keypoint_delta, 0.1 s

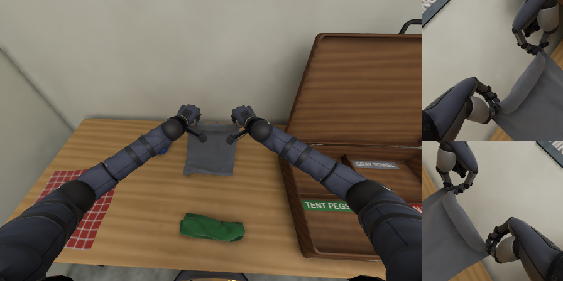R 115 532 555, 2 87 50, -39 -45 80, 0, tips 16 40 123, 24 53 125, 6 53 124, -10 43 56, -22 41 51. L -71 532 563, 2 87 50, -38 47 -80, 0, tips 15 -39 123, 24 -53 125, 7 -54 125, -10 -43 56, -22 -42 51. Base. Head 0 50. Camera 770, 0 77 64, 100 0 0

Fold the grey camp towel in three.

R501513524500500501500500500t500509497i498495498m499496497r500500500l500500500 L501513524500500500500500500t501492497i499504499m499504498r500500500l500500500 B500500500 E500501
